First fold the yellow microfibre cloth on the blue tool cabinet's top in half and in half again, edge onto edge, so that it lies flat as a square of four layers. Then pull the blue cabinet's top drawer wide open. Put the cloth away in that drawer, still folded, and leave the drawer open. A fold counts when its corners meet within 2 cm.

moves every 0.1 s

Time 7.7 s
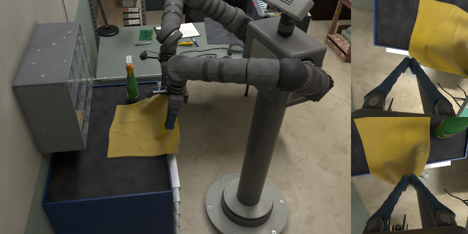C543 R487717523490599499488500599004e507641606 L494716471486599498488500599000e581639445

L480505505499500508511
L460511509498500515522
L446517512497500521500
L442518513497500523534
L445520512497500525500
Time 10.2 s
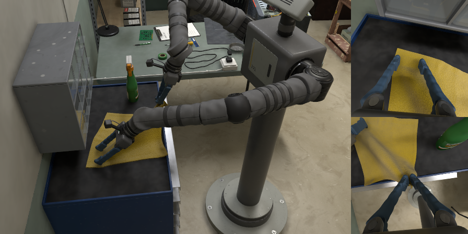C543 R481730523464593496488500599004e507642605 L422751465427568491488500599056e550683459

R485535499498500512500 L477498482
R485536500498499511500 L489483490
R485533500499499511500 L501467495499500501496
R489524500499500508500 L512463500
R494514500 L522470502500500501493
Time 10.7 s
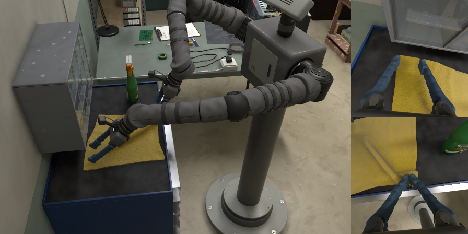C543 R475743523451587494488500599004e504648601 L420742462426567491488501599052e549683461

L531480502500500501500
L540484503500500501496
L548487503
L553489504500500500496
L557491504e539469467
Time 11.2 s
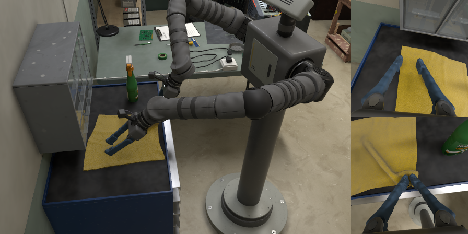C543 R475744523450587494488500599004e504648601 L438735463425565490488501599041e561667447

L560492505501500500497e540474468
L561494505e541479469
L561496505501500500496e541485471
L558497505500501500500e539489474
L556498505e537492477
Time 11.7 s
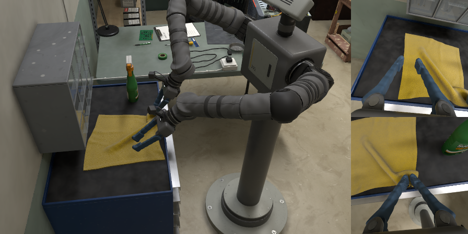C543 R475744523450587494488500599004e504648601 L464733465424564491488500599034e579659434

L552500506500500500500e534494480
L550501506e532502480
L547503506e531509479
L546504506
L544506507
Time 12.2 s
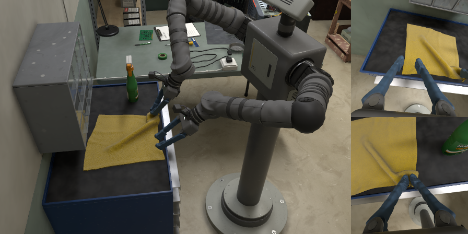C543 R475744523450587494488500599004e504648601 L485733468424564491488500599034e593660425

L541507506
L529506504
L516504502
L506502501
hold
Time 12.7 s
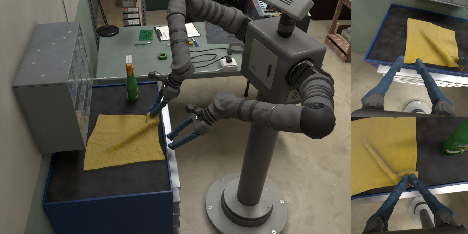C543 R475744523450587494488500599004e504648601 L494735470424564491488500599034e599662421

hold
hold
hold
L486510509500498500500e476500510
L472520517500496500500e455504519
L465527520500494500500e446508524
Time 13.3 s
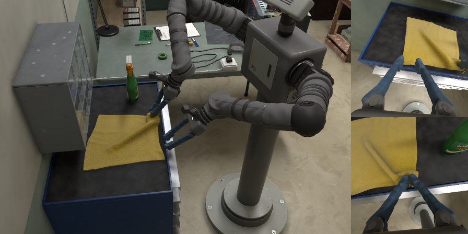C543 R475744523450587494488500599004e504648600 L489739473425565489485500599034e593662424

L470527516500493500500
L479525509
L486524504
L492520501e488511505
L497515500500500501489e492504504
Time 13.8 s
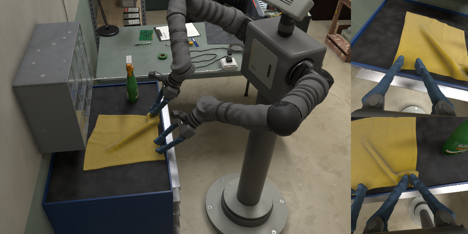C543 R475744523450587494488500599004e504648600 L481749476425565484480500598034e579668430

L499510499e495497505
L500506499500500500478e496492506
L500503500e495488508
L500503500e495486509
Le496489507
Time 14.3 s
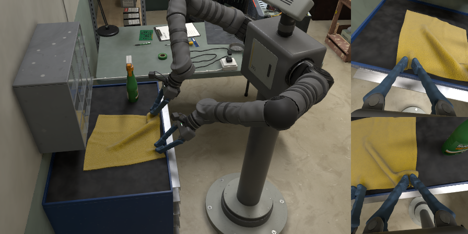C543 R475744523450587494488500599004e504648600 L481751476425564484480500598012e577665433

hold
hold
L501502500500500500494
L501502500500500500494
L501502500500500500494
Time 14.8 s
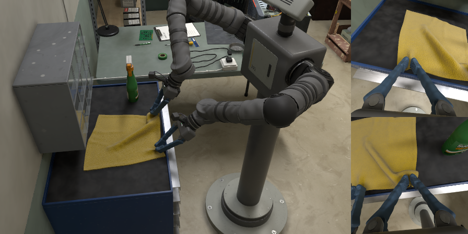C543 R475744523450587494488500599004e504648600 L481751476425564485480500598004e576663434

L500501500
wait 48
Le502505497
L500500499e503508495
Le503510494
hold
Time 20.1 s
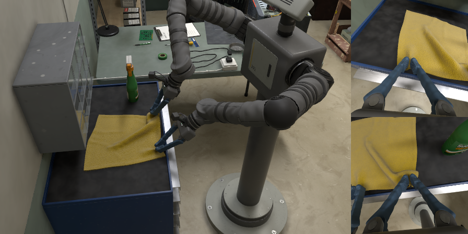C543 R475744523450587494488500599004e504648601 L481751476425564484480500598004e577665433

L500500500
hold
hold
R501499500 L500494500500500498500
R502498500 L500488500501500495500
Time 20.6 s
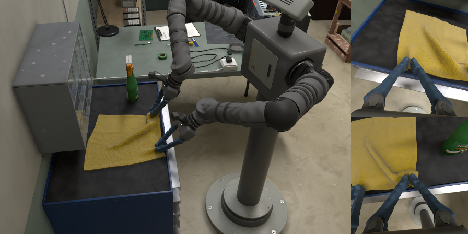C543 R475744523450587494488500599004e504648601 L481751476425565484480500598004e577665432

R504495500500500496500 L503481499501501490500
R507491501501500492500 L507477499502502486500
R511486501501500490500 L512473499503502483500
R515482501501499489500 L515470499503502482500e515470505
R517479501502500488500 L517469498504502481500e514477502
